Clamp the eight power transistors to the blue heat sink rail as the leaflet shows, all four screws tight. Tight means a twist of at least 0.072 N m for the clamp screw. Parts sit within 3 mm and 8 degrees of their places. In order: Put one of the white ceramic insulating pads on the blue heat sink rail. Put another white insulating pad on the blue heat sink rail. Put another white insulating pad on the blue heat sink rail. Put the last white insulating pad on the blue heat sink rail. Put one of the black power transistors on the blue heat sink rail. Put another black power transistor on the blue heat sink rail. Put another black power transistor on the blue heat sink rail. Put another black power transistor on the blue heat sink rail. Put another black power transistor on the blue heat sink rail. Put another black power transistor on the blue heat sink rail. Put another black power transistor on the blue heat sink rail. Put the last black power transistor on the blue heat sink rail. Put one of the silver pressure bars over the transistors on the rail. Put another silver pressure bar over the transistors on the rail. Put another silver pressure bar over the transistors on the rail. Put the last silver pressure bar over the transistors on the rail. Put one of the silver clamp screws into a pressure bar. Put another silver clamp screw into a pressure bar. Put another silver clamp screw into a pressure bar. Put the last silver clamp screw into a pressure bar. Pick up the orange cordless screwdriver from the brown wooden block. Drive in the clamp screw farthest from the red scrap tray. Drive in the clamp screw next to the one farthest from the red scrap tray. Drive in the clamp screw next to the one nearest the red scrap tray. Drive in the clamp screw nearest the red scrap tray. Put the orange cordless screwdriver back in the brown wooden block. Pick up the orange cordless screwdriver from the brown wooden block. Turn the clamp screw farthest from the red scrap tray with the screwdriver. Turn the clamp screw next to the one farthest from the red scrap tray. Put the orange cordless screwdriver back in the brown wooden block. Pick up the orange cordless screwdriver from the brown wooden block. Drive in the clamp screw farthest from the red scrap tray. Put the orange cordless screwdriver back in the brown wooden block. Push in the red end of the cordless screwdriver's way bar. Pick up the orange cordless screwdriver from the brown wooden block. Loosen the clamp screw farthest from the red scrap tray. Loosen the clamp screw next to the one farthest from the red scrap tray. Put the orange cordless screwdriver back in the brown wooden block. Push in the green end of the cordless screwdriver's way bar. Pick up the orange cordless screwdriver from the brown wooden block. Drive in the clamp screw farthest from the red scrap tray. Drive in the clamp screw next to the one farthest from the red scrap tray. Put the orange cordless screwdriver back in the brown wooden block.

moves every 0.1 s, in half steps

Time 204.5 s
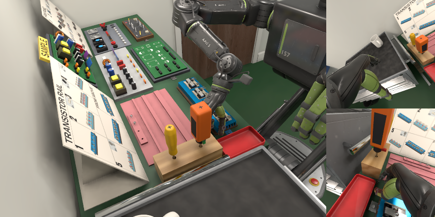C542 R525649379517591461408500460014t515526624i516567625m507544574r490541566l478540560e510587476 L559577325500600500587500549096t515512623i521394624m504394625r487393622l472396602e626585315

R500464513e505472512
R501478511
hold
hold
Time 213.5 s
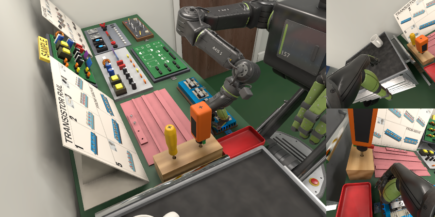C542 R523651382502595470400504506000t521544580i518548625m506544574r490540566l477539559e513590461 L559577325500600500587500549096t515512623i521394624m504394625r487393622l472396602e626585315

R495500494504470507500
R495500494506464508500
R495500496506468508500
R496500499503480505500
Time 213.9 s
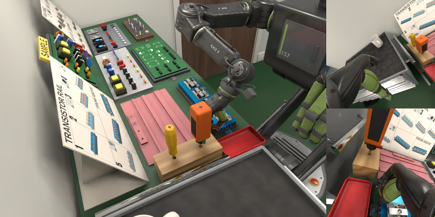C542 R522652381503597475402498481000t521544580i518548625m506544574r490540566l477539559e512588464 L559577325500600500587500549096t515512623i521394624m504394625r487393622l472396602e625585315

hold
hold
R501500502
R501502502498500499500
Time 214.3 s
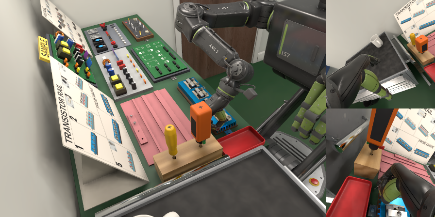C542 R522652380503597475402498480000t521544580i518548625m506544574r490540566l477539559e512588465 L559577325500600500587500549096t515512623i521394624m504394625r487393622l472396602e625585315

R501504502
R501504504
R502502507501504498500
R503498509503508497500
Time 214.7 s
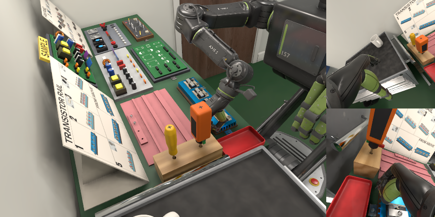C542 R522653381504597475402499481000t521544580i518548625m506544574r490540566l477539559e512589465 L559577325500600500587500549096t515512623i521394624m504394625r487393622l472396602e625585315

R504496507505510497500
R504498507503510497500
R503498509503508497500i499500500
R505500510503508497500
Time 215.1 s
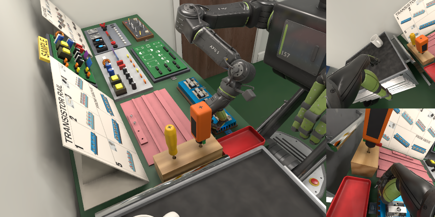C542 R523653383504597478401502488000t521544580i517548625m506544574r490540566l477539559e513588463 L559577325500600500587500549096t515512623i521394624m504394625r487393622l472396602e625585315

R498500508504508499500
R489498507505508497500
R485498508503510497500
R485500508502510499500
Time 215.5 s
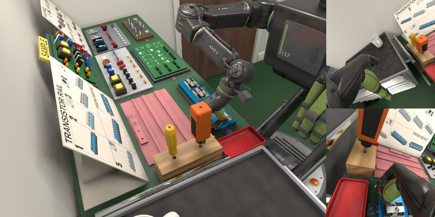C542 R521653384505598480400504494000t521544580i517548625m506544574r490540566l477539559e513588463 L559577324500600500587500549096t515512623i521394624m504394625r487393622l472396602e625585315

R489498509502508499500
R491496510503508497500
R489496509505510497500
R489498507504510499500
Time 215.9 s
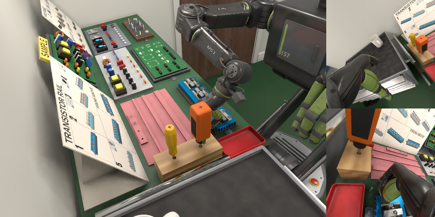C542 R519653386505598483400506501000t521544580i517548625m506544574r490540566l477539559e513589463 L559577325500600500587500549096t515512623i521394624m504394625r487393622l472396602e625585315

R496498505502508499500
R502500507502508499500
R506500508504508499500
R508498509505508497500e506490487
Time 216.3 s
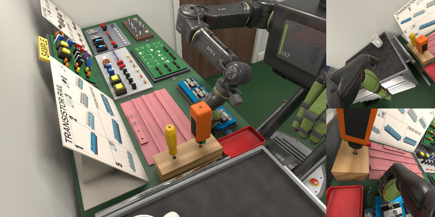C542 R518653387505599485401506508000t521544580i517548625m506544574r490540566l477539559e513589462 L559577325500600500587500549096t515512623i521394624m504394625r487393622l472396602e625585315

R506498508503510497500e505490489
R503498509502508499500e502500494
R502496507502504501500
R501492504500500500500
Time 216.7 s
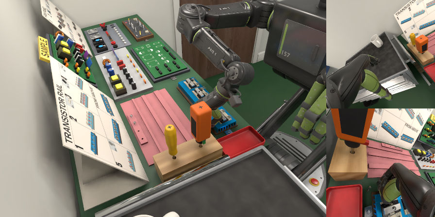C542 R519653388506599487401507513000t521544580i517548625m506544574r490540566l477539559e514588460 L559577325500600500587500549096t515512623i521394624m504394625r487393622l472396602e626585315

R499490502499490502500
R496488499499478504500
R494490494499472504500
R492494493497474503500
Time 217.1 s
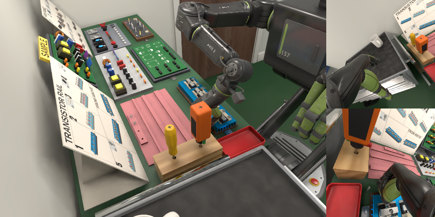C542 R519651387505599487400505500000t521544580i517548625m506544574r490540566l477539559e513587463 L559577325500600500587500549096t515512623i521394624m504394625r487393622l472396602e626585315

R494496498498486501500
R499498502500496500500
hold
hold
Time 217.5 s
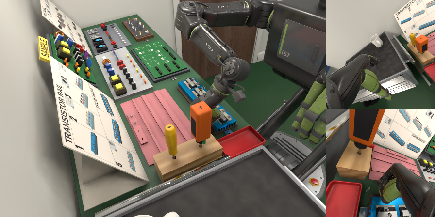C542 R518651386506599487400505493000t521544580i517548625m506544574r490540566l477539559e513587465 L559577325500600500587500549096t515512623i521394624m504394625r487393622l472396602e626585315

R513498491496494499500
R524500482492488500500
R527504479490486499500
R524506482490488499500e502504492
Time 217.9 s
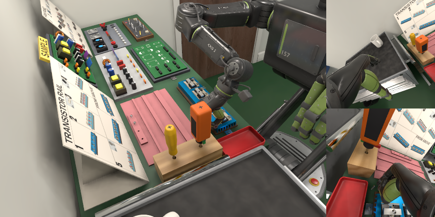C542 R522652382508598482401505485000t521544580i517548625m506544574r490540566l477539559e513588463 L559577325500600500587500549096t515512623i521394624m504394625r487393622l472396602e626585315

R514502489494492500500e501500496
hold
R501498502
hold
hold
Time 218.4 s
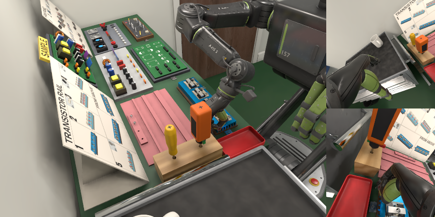C542 R524652381508598481402504482000t521544580i517548625m506544574r490540566l477539559e513588463 L559577325500600500587500549096t515512623i521394624m504394625r487393622l472396602e626585315

R501502502501500498500
R501504502
R501504502
R501504504500502500500
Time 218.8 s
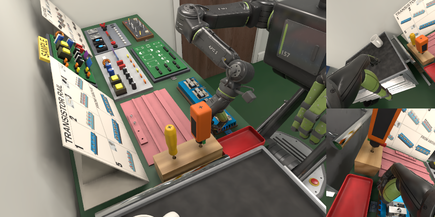C542 R524653381509598481402505482000t521544580i517548625m506544574r490540566l477539559e513589463 L559577325500600500587500549096t515512623i521394624m504394625r487393622l472396602e626585315

R502502507500504500500
R503500509501508498500
R505498512501508498500
R505500512501508498500
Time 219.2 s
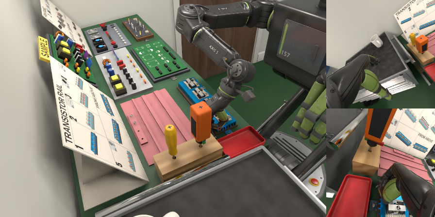C542 R524653382508598480401506488000t521544580i517548625m506544574r490540566l477539559e513589463 L559577325500600500587500549096t515512623i521394624m504394625r487393622l472396602e626585315

R505500512501510498500i500499500
R505502510501508496500
R504502507
R504504507502502499500
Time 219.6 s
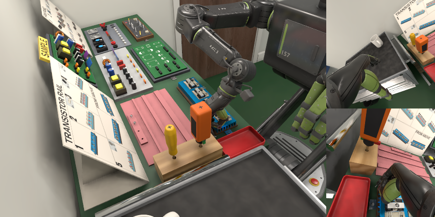C542 R524652383509598480401507492000t521544580i517549625m506544574r490540566l477539559e513589463 L559577325500600500587500549096t515512623i521394624m504394625r487393622l472396602e626585315

R505504506
hold
R503504503
R503504503501502498500
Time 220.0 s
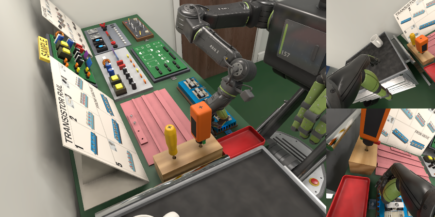C542 R524652384508598481400507493000t521544580i517548625m506544574r490540566l477539559e513589463 L559577325500600500587500549096t515512623i521394624m504394625r487393622l472396602e626585315

R498504506502512499500
R493504508503520497500i500499500
R491502508504526495500i500499500
R488500507506528495500i500501501
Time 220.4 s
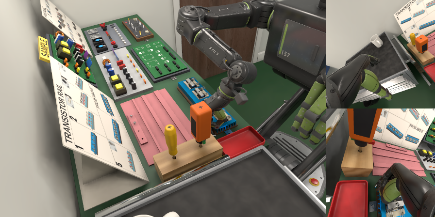C542 R523653385508598482401510509000t521544580i518546624m506544574r490540566l477539559e513589461 L559577325500600500587500549096t515512623i521394624m504394625r487393622l472396602e626585315

R488498507506526495500i500502501e508496481
R489498507504526495500
R491496508503528497500
R491496508503526497500
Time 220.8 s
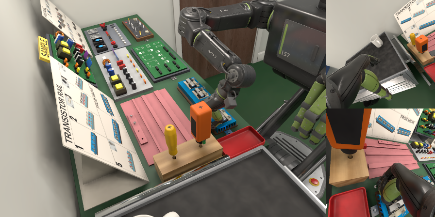C542 R520653386508598483405512530000t521544580i518548625m506544574r490540566l477539559e515589458 L559577325500600500587500549096t515512623i521394624m504394625r487393622l472396602e626585315

R492498506502514499500
hold
hold
R502498501500500500500
hold
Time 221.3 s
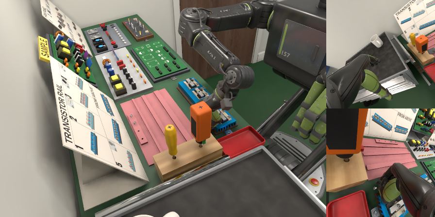C542 R519653386507598484407513533000t521544580i518548625m506544574r490540566l477539559e515590457 L559577325500600500587500549096t515512623i521394624m504394625r487393622l472396602e625585315

R501496502
R500492506501490502500
R500486508501480504500
R497480511500472506500
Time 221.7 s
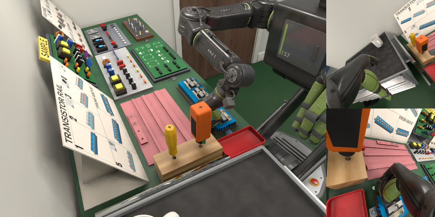C542 R519652387507599485404511527000t521544580i518548625m506544574r490540566l477539559e514589458 L559577324500600500587500549096t515512623i521394624m504394625r487393622l472396602e625585315

R493474515502468507500
R492470519504464507500
R491466522506464508500e495468536
R492464520506464508500
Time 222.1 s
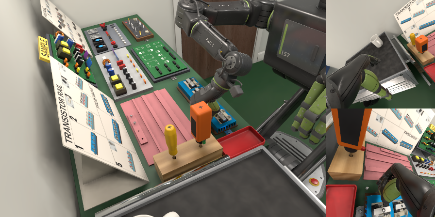C542 R517645391505599490400505501000t521544580i518548625m506544574r490540566l477539559e513583466 L559577325500600500587500549096t515512623i521394624m504394625r487393622l472396602e625585315

R493466517506464506500
R495474515506464506500
R496480513507464504500
R495484509507466504500
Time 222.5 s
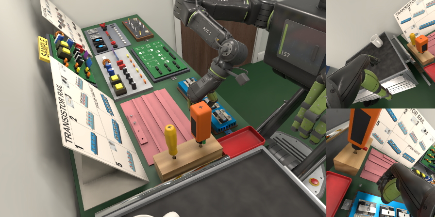C542 R516640394502600496404501473000t521544580i518548625m506544574r490540566l477539559e512580474 L559577325500600500587500549096t515512623i521394624m504394625r487393622l472396602e626585315

R496488505507470504500
R499494504503482503500
hold
R501498502500500500500
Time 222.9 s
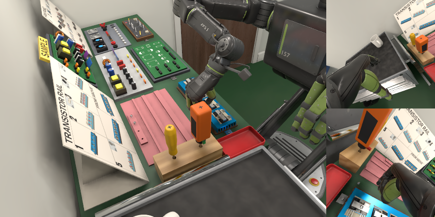C542 R515638394500600500408500460000t521544580i518548625m506544574r490540566l477539559e512579477 L559577325500600500587500549096t515512623i521394624m504394625r487393622l472396602e626585315

hold
hold
Rt500500508i499509503
Rt498492529i497527504
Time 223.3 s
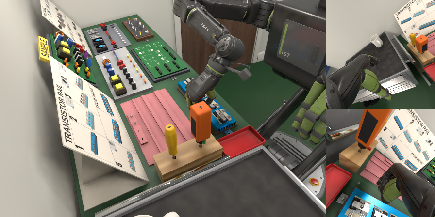C542 R515638394500600500408500460000t521544586i517553626m506544574r490540566l477539559e512579476 L559577325500600500587500549096t515512623i521394624m504394625r487393622l472396602e626585315

Rt495468542i497545502l501500500
Rt495450532i499546497
Rt496456513i500530495
Rt499473499
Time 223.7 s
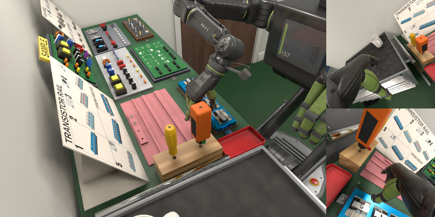C542 R515638394500600500408500460058t516499625i515601625m506544574r490540566l478539559e512579476 L559577325500600500587500549096t515512623i521394624m504394625r487393622l472396602e626585315

hold
Rt500495499
hold
R499498502502494501500t499516502i500491502
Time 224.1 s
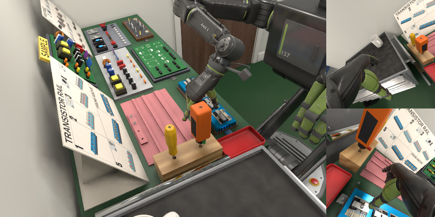C542 R515638394500600500408500460072t515487623i515605624m506544574r490540566l478539559e512579476 L559577325500600500587500549096t515512623i521394624m504394625r487393622l472396602e626585315

R500498500505480504500i500489502
R501498498507470504500i500487501e500496508
R502498501507468504500t500508500i500489500
R502498501506466506500t500509499i500490499
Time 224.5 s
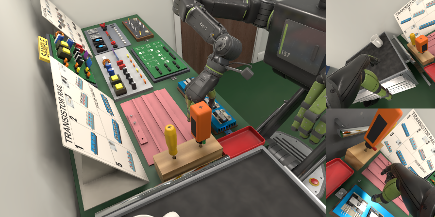C542 R515638394497600505418500443047t515505625i515589626m506544574r490540566l478539559e512579478 L559577325500600500587500549096t515512623i521394624m504394625r487393622l472396602e626585315

R502500501506466506500t500510500i500490500
R502500501506468506500t500510500i500489500
R504498501506466506500t500510500i500488500
R503496503506466508500t500509500i500488500e500496513
